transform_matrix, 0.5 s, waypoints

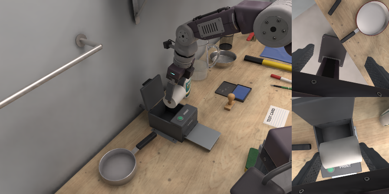R 424 -614 190, 18 -16 -97, -68 -73 0, 80. L 407 -19 420, 0 0 -100, 0 -100 0, 110. Camera 547 62 740, -1 -77 -64, -99 10 -11
right matrix: 0.711 -0.681 0.176 0.424 -0.660 -0.733 -0.164 -0.614 0.240 0.001 -0.971 0.190; gripper: 0.080
left matrix: 1.000 0.001 0.000 0.407 0.001 -1.000 0.002 -0.019 0.000 -0.002 -1.000 0.420; gripper: 0.110

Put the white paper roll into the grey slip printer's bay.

right matrix: 0.681 -0.706 0.192 0.458 -0.680 -0.708 -0.193 -0.626 0.272 0.001 -0.962 0.149; gripper: 0.074
left matrix: 1.000 0.001 -0.001 0.407 0.001 -1.000 0.003 -0.019 -0.001 -0.003 -1.000 0.420
